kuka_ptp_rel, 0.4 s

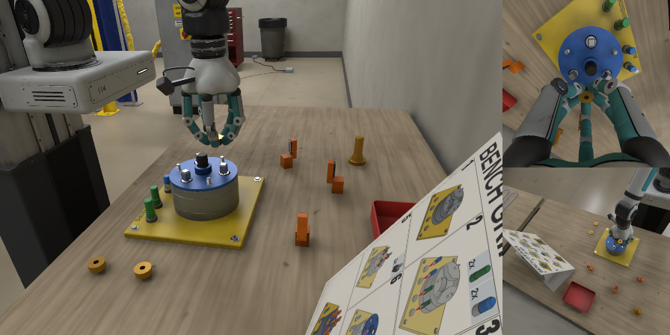R joints 17 13 130 0 37 -113, 433 -114 146, 0 0 -100, -10 99 0, 20, tips 0 -17 146, 17 -6 146, 11 14 146, -12 15 146, -17 -5 146. Torso joints 755. Base. Camera 626 -696 392, -19 87 -46, 98 20 -4

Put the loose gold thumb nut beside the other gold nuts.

PTP_REL {A1 11.81, A2 3.52, A3 -6.47, A4 0.04, A5 2.95, A6 -13.40}
GRIP(5.2)
